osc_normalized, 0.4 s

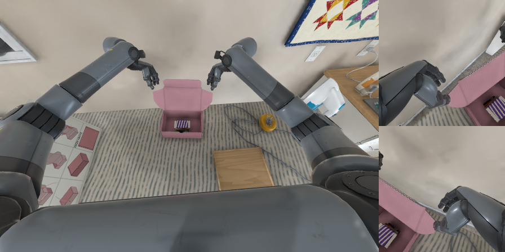R 642 -159 1100, -28 33 -90, 96 3 -29, 34, tips 17 21 123, 26 72 125, 6 72 125, -15 72 121. L 673 132 1098, -36 -26 -90, -92 25 29, 34, tips 17 -22 124, 26 -72 125, 6 -72 125, -15 -72 121. Base. Head -5 59. Camera 118 -5 1591, 51 -4 -86, -8 -100 0

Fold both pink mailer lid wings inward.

[-0.077, 0.101, -0.156, 0.000, 0.000, 0.000, 0.58, 0.001, 0.046, -0.001, -0.002, -0.054, 0.000, 0.000, -0.052, 0.000, 0.005, -0.054, 0.000, -0.102, -0.087, -0.148, 0.014, -0.001, 0.014, 0.62, 0.000, -0.059, 0.000, -0.003, 0.041, 0.000, 0.000, 0.058, 0.000, 0.001, 0.044, 0.000, 0.000, 0.000, 0.000, 0.000, 0.000]
